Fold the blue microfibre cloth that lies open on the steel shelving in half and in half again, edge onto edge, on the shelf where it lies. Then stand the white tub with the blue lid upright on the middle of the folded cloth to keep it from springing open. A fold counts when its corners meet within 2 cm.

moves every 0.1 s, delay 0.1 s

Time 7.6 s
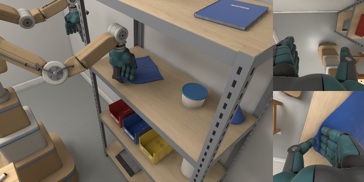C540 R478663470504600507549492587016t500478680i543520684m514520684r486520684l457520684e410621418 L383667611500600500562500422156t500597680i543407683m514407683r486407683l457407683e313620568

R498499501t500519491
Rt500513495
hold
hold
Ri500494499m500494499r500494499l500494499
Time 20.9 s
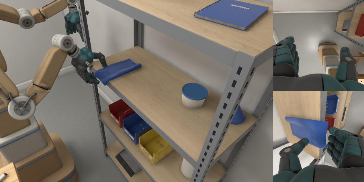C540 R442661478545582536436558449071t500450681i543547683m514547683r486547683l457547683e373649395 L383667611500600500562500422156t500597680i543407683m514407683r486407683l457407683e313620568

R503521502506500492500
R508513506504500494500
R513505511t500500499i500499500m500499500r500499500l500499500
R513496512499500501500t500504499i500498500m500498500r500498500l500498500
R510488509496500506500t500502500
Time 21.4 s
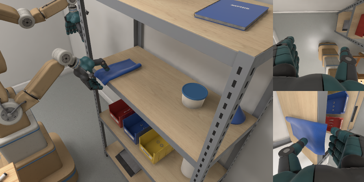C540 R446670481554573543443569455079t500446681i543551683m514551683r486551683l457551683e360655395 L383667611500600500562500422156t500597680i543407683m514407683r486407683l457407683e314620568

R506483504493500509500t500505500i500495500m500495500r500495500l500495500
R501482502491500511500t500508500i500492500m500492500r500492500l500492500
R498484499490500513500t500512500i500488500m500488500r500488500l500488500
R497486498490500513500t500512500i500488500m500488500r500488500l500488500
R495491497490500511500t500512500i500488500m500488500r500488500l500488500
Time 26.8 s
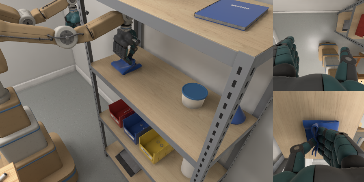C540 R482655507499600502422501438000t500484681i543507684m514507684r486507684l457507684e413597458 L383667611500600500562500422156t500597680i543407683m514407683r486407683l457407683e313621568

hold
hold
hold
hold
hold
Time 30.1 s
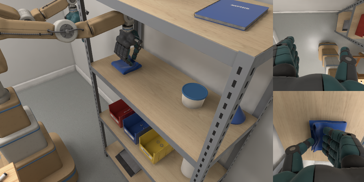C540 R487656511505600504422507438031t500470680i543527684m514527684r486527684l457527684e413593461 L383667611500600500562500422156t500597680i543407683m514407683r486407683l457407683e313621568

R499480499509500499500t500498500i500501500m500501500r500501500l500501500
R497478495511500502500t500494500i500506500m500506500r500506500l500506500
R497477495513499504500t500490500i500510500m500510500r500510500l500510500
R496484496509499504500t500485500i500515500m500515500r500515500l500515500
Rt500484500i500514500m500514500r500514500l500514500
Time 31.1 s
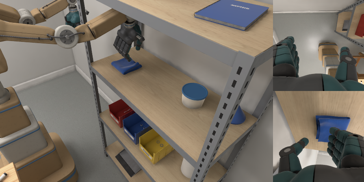C540 R488646512503597523422517440072t500449681i543548684m514548684r486548684l457548684e416596452 L383667611500600500562500422156t500597680i543407683m514407683r486407683l457407683e313621568

R496498498
R496499498
hold
hold
hold
R500493487504496495500t500496500i500504500m500504500r500504500l500504500
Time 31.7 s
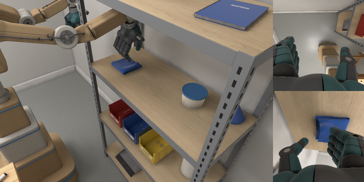C540 R488646512503597523422517440073t500449681i543548684m514548684r486548684l457548684e416596452 L383667611500600500562500422156t500597680i543407683m514407683r486407683l457407683e313621568

R503489476508492491500t500491500i500510500m500510500r500510500l500510500
R505489470508491488500t500486500i500515500m500515500r500515500l500515500
R505489472506491486500t500482500i500517500m500517500r500517500l500517500
R505490474504492486500t500480500i500518500m500518500r500518500l500518500
R506490477503493486500t500479500i500516500m500516500r500516500l500516500
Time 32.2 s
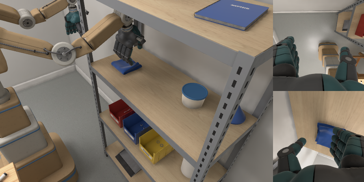C540 R491643503514594533433533434092t500440681i543559684m514559684r486559684l457559684e416609433 L383667611500600500562500422156t500597680i543407683m514407683r486407683l457407683e313621568

R506490477501493485500t500479499i500513500m500513500r500513500l500513500
R505489476500493484500t500480499i500517500m500517500r500517500l500517500
R505489475498494484500t500484500i500517500m500517500r500517500l500517500
R506489475497495485500
R507489475496495485500t500494499i500506499m500506499r500506499l500506499
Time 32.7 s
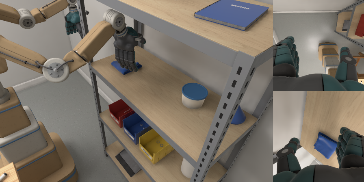C540 R495638490535586538455551427146t500412681i543584684m514584684r486584684l457584684e413616414 L383667611500600500562500422156t500597680i543407683m514407683r486407683l457407683e313620568

R508489475495495485500
R509489473494495485500
R510488472493494486500t500499500
R511487470493494486500
R513486468493494486500
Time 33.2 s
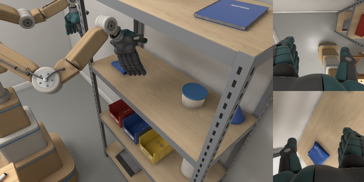C540 R502632474556575535481552417156t500404680i543593683m514593683r486593683l457593683e410617398 L383667611500600500562500422156t500597680i543407683m514407683r486407683l457407683e313620568

R515486467493494486500
R516486467493494486500
R516486467492495486500
R516485467491495486500
R518485466491495486500
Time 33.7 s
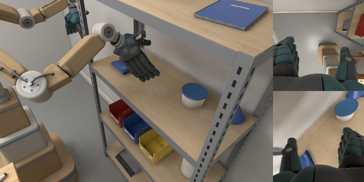C540 R511625456570563532504542409156t500403680i543594683m514594683r486594683l457594683e406610381 L383667611500600500562500422156t500597680i543407683m514407683r486407683l457407683e313620568

R519485464490496487500
R520485463490497487500
R521484462489497487500
R523483459488497488500
R523482459489497489500
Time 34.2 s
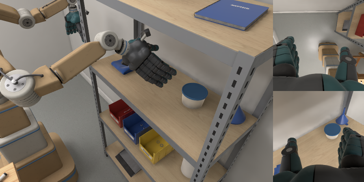C540 R524618436582550528520520404156t500403680i543594683m514594683r486594683l457594683e403601369 L383667611500600500562500422156t500597680i543407683m514407683r486407683l457407683e313620568

R523482462490497489500
R520485468491498491500
R511491481495499495500
hold
hold
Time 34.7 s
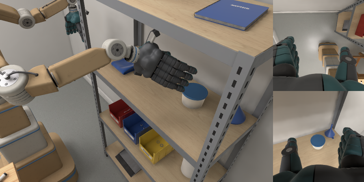C540 R536611418588541525528500404156t500403680i543594683m514594683r486594683l457594683e403595366 L383667611500600500562500422156t500597680i543407683m514407683r486407683l457407683e313620568

hold
hold
R497500500 L498502499
R498506500e505516509 L498508499e505504500
R498513500e505524509 L498515500e505512500
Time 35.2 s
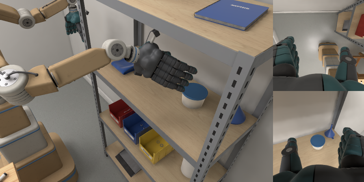C540 R536611419588541525527500404156t500403680i543594683m514594683r486594683l457594683e402595366 L383668611500600500562500422156t500597680i543407683m514407683r486407683l457407683e313620568

R497520500e504529508 L498520500e505516500
R497522500e503530508 L499523500e505517499
R497524499e503531508 L498525500e505518499
R497522499e504530509 L497523500e505518499
R497519500e504528508 L498520500e505517500
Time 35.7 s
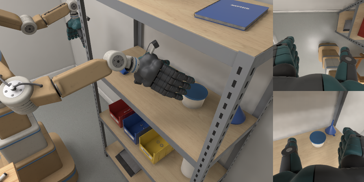C540 R536622419588541525527500404156t500403680i543594683m514594683r486594683l457594683e402607366 L383679611500600500562500422156t500597680i543407683m514407683r486407683l457407683e313632568

R497519500e504528509 L498520500e505517500
R498519500e504527508 L498519500e505516500
R498518499e504526508 L498519499e505516500
R497517500e504526508 L498519499e505516500
R497518500e504526507 L498519500e505516500
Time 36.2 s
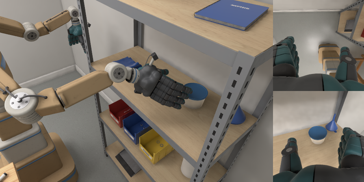C540 R536636419588541525527500404156t500403680i543594683m514594683r486594683l457594683e403619366 L383692611500600500562500422156t500597680i543407683m514407683r486407683l457407683e313644568

R497518500e504527508 L498519500e505516501
R498517499e504526507 L498518500e505516501
R497515499e504524507 L498516500e505516501
R497510499e505521506 L498511500e506514502
R497504500 L499505499
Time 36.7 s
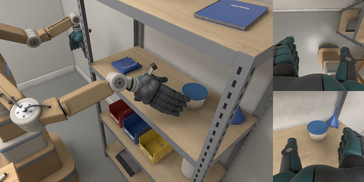C540 R536647419588541525527500404156t500403680i543594683m514594683r486594683l457594683e403629366 L383703611500600500562500422156t500597680i543407683m514407683r486407683l457407683e313656568

hold
L499498500
R497498499
hold
Rt500501500i500499500m500499500r500499500l500499500
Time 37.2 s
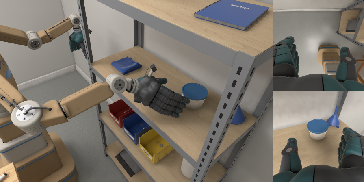C540 R536648419588541525527500404156t500403680i543594683m514594683r486594683l457594683e403631365 L383704611500600500562500422156t500597680i543407683m514407683r486407683l457407683e313658569

R506498502
R519499507499501499500i500499500m500499500r500499500l500499500
R528501511499502499500t500501501i500499501m500499501r500499501l500499501
R530502512500502500500t500505502i500497501m500497501r500497501l500497501
R529503511500502500500t500501500i500499500m500499500r500499500l500499500
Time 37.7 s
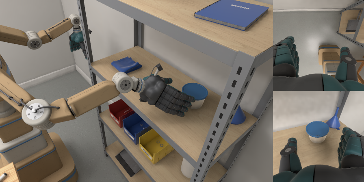C540 R544649421588541524526500403156t500404681i543592683m514592683r486592683l457592683e408636375 L383705611500600500562500422156t500597680i543407683m514407683r486407683l457407683e313658569

R528504509500503499500t500505502i500498501m500498501r500498501l500498501
R525506508t500499498i500499499m500499499r500499499l500499499
R522509507500502499500t500499500i500499500m500499500r500499500l500499500
R518509506t500503501i500499500m500499500r500499500l500499500
R513507505500502499500t500500499i500501500m500501500r500501500l500501500
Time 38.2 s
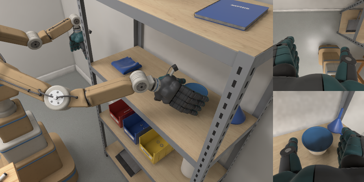C540 R560653426589541522524500403156t500407682i543590684m514590684r486590684l457590684e419635398 L383705611500600500562500422156t500597680i543407683m514407683r486407683l457407683e313658569

R506503503t500504502i500498501m500498501r500498501l500498501
R499500501499502500500t500509503i500496501m500496501r500496501l500496501
Rt500499499i500501500m500501500r500501500l500501500
R494496499t500502500i500499500m500499500r500499500l500499500
Rt500495497i500500499m500500499r500500499l500500499
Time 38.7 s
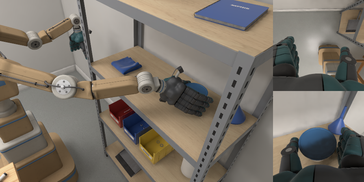C540 R565657428589541520522499403150t500412683i543588685m514588685r486588685l457588685e422630408 L383705611500600500562500422156t500597680i543407683m514407683r486407683l457407683e313658569

Rt500499497i500497499m500497499r500497499l500497499
Rt500500498i500497499m500497499r500497499l500497499
Rt500502499i500496500m500496500r500496500l500496500
Rt500503499i500495500m500495500r500495500l500495500
Rt500504500i500495500m500495500r500495500l500495500
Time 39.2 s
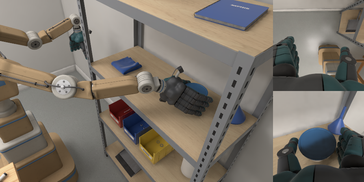C540 R565656427589541520522499402148t500411681i543585684m514585684r486585684l457585684e422630408 L383705611500600500562500422156t500597680i543407683m514407683r486407683l457407683e313658569

Rt500504500i500496500m500496500r500496500l500496500
Rt500504500i500496500m500496500r500496500l500496500
Rt500504500i500496500m500496500r500496500l500496500
Ri500496500m500496500r500496500l500496500
Rt500503500i500496500m500496500r500496500l500496500
Rt500503500i500496500m500496500r500496500l500496500
Rt500503500i500496500m500496500r500496500l500496500
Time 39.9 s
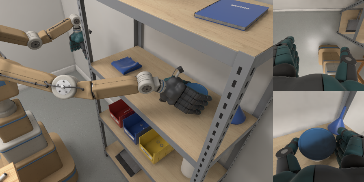C540 R565656427589541520522499402129t500420681i543574684m514574684r486574684l457574684e422630408 L383705611500600500562500422156t500597680i543407683m514407683r486407683l457407683e313658569

Rt500503500i500496500m500496500r500496500l500496500
Rt500503500i500496500m500496500r500496500l500496500
Ri500496500m500496500r500496500l500496500
Rt500503499i500496500m500496500r500496500l500496500
Ri500496500m500496500r500496500l500496500
Rt500503500i500496500m500496500r500496500l500496500
Rt500499500i500496500m500501500r500496500l500496500
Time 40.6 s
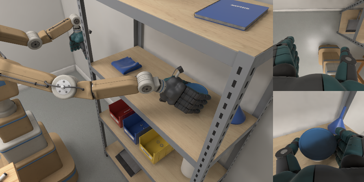C540 R565656427589541520522499402117t500425681i543567684m514567684r486567684l457567684e422630408 L383705611500600500562500422156t500597680i543407683m514407683r486407683l457407683e313658569

Ri500496500r500496500l500496500
Ri500495500m500502500r500495500l500495500
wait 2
Ri500495500r500495500l500495500
hold
R493496501
R492495502
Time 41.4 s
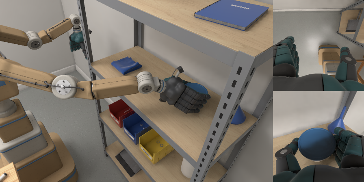C540 R565656427589541520522499402115t500422680i543564684m514564684r486564684l457564684e422630408 L383705611500600500562500422156t500597680i543407683m514407683r486407683l457407683e313658569

R492495501t500501500i500495500r500495500l500495500
hold
Rt500504501i500499500m500499500r500499500l500499500
Rt500510502i500497500m500497500r500497500l500497500
Rt500516502i500495500m500495500r500495500l500495500
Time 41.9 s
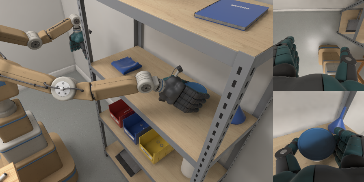C540 R565656428589541520522499402115t500422680i543563684m514563684r486563684l457563684e422632406 L383705611500600500562500422156t500597680i543407683m514407683r486407683l457407683e313658569

Ri500494500m500494500r500494500l500494500
Rt500514501i500493500m500493500r500493500l500493500
R494494500m500492500
R491485499501498500500m500493500
R486475499500496499500
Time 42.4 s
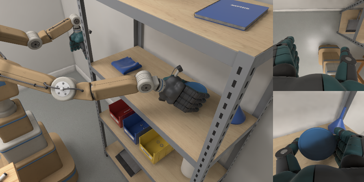C540 R564655428589541520522500402110t500427680i543563684m514563684r486563684l457563684e422632406 L383705611500600500562500422156t500597680i543407683m514407683r486407683l457407683e313658569

R477471503498496499500
R470473507497496499500t500513501i500492500m500491500r500492500l500492500
R464476515498496498500
R460481523499496498500
R459485528500495499500m500493500
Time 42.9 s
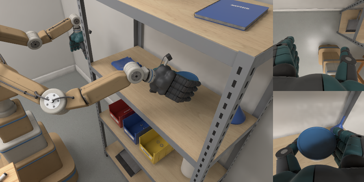C540 R551642433589539525529496404104t500429681i543560683m514560683r486560683l457560683e416636390 L383705611500600500562500422156t500597680i543407683m514407683r486407683l457407683e313658569

R459487530501495499500
R459489532502495499500
R461490531503494500500
R461492531503494500500
R460494533502494499500
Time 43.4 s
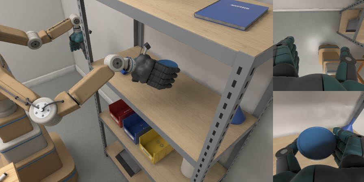C540 R531637448587537532535497406105t500429681i543560683m514560683r486559683l457559683e410639379 L383705611500600500562500422156t500597680i543407683m514407683r486407683l457407683e313658569

R462497534502493499500
R463499536502493500500
R464499537502493500500
R465498538501492499500
R466499539501492499500
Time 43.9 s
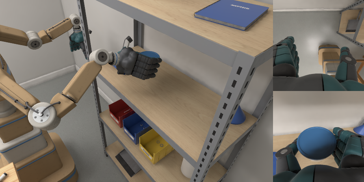C540 R510637469583534544547500412105t500429681i543560683m514560683r486559683l457559683e407644378 L383705611500600500562500422156t500597680i543407683m514407683r486407683l457407683e314658569

R466499539501492499500
R465499539501491499500
R465499539501491499500
R465500539501491499500
R466500538501492499500
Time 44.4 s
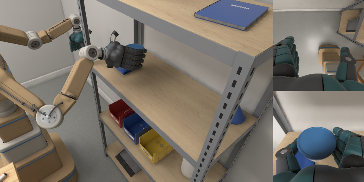C540 R491637490576531556559500420105t500429681i543560683m514560683r486559683l457559683e405657389 L383705611500600500562500422156t500597680i543407683m514407683r486407683l457407683e314658569

R470508533501493499500
R477517526501494499500
R486523516501496500500 L498498499
R494524505500498500500
R498520499500499500500
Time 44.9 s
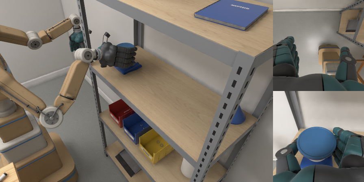C540 R480646505571529564567499426105t500429681i543560683m514560683r486559683l457559683e398671402 L383705611500600500562500422156t500597680i543407683m514407683r486407683l457407683e314658568

R498515498
R498507499
hold
hold
hold
hold
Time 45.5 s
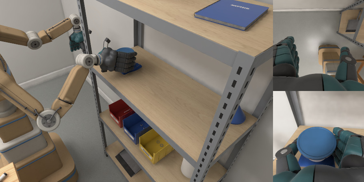C540 R479652504571529565568499426105t500429681i543560683m514560683r486559683l457559683e393675402 L383705611500600500562500422156t500597680i543407683m514407683r486407683l457407683e314658568

hold
R499498500
R500498500
R501498500
hold
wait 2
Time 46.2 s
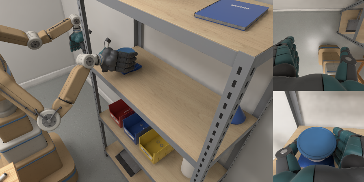C540 R480652504571529565568499426105t500429681i543560683m514560683r486559683l457559683e394675402 L383705611500600500562500422156t500597680i543407683m514407683r486407683l457407683e314658568

Rt500513501i500494500m500494500r500494500l500494500
Rt500506501i500502501m500502501r500502501l500502501
Rt500499500i500510500m500509500r500510500l500510500
Rt500496500i500512500m500511500r500512500l500512500
Rt500495500m500511500
Rm500506500
Rt500498500m500502500
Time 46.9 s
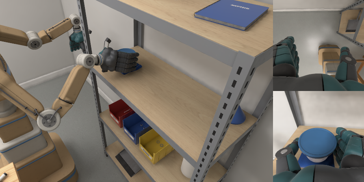C540 R480652504571529565568499426119t500426681i543571684m514571684r486571684l457571684e394675402 L383705611500600500562500422156t500597680i543407683m514407683r486407683l457407683e314658568

hold
R497495498t500494500i500506500m500506500r500506500l500506500
R494489495t500489500i500511500m500511500r500511500l500511500
R487485489t500494500i500505500m500505500r500505500l500505500
R479485482t500492500i500507500m500507500r500507500l500507500
